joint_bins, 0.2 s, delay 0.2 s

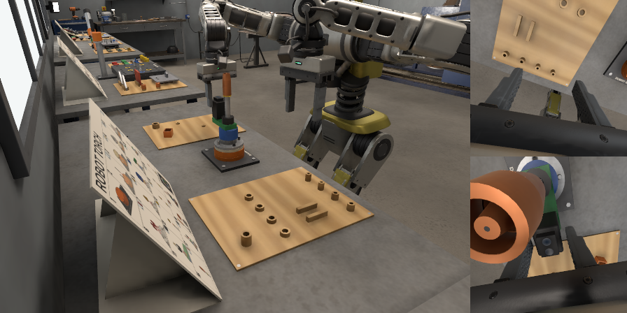R joints 109 25 -107 101 -74 79 161, 422 -67 950, 0 0 -100, 100 2 0, 46. L joints 102 68 -84 117 102 -103 -120, 371 287 1010, 0 0 -100, 17 -99 0, 70. Torso joints 368. Base. Camera 814 836 1236, -40 -81 -44, -89 45 -2

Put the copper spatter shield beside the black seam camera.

139 128 131 125 139 136 124 107 128 128 128 128 128 128 128 161 129 128 128 128
